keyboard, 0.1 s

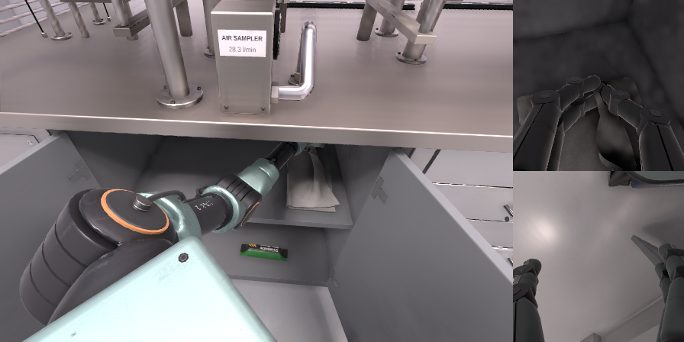R 364 672 -86, 0 100 0, -64 0 76, 126, tips 0 -75 146, 12 74 147, -12 74 147. L 211 583 750, 32 70 64, 91 -4 -42, 0, tips 0 10 146, 12 -6 147, -12 -5 146. Head 50 44. Camera 1021, 0 70 72, 100 0 0

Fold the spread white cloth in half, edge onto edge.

L> d2 r1 s1 thumb 0 19 6 index 0 -19 4 middle 0 -18 5
